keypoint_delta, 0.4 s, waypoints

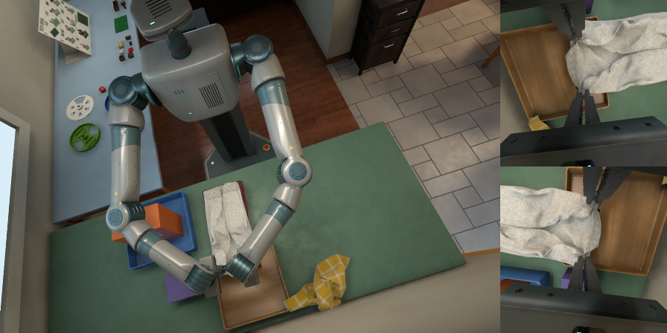R -304 1139 22, -2 100 8, 23 8 -97, 5. L -169 1137 53, -1 100 8, -24 -8 97, 7. Base. Camera 1244, -15 91 38, 99 16 0

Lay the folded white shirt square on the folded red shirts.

R477371603504503478502499488 L475371602506502479503499488 B500500500
